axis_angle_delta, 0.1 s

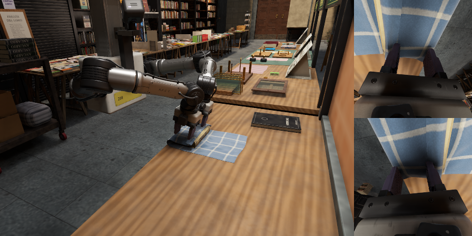R 531 -158 54, -21 -1 -98, 98 5 -21, 50. L 525 -30 54, -20 -1 -98, -98 -6 20, 50. Camera 949 -854 472, -50 77 -40, 85 53 -3

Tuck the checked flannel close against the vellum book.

right position: -0.1 -0.1 -0.3; rotation: 0.15 -0.96 0.23 2.2; gripper: 5.0
left position: -0.1 0.0 -0.2; rotation: 0.15 -0.99 0.00 2.1; gripper: 5.0
